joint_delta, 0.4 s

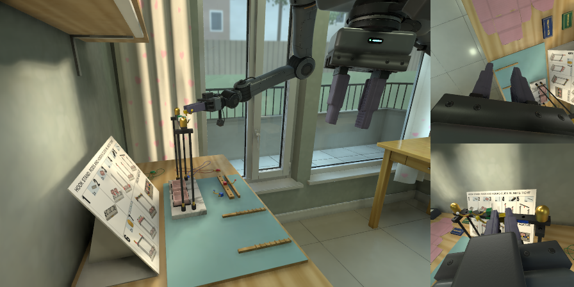R joints -25 16 12 96 -23 16 14, 460 -325 352, 95 29 -11, 29 -96 -3, 13. L joints -17 -1 1 133 -3 -107 -123, 342 245 404, 16 0 -99, 81 -57 13, 34. Torso joints 771. Base. Camera 654 490 472, -33 -90 -30, -94 35 -2

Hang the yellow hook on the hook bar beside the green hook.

R552503479443504566469494 L500499501500500500499500 B500500500
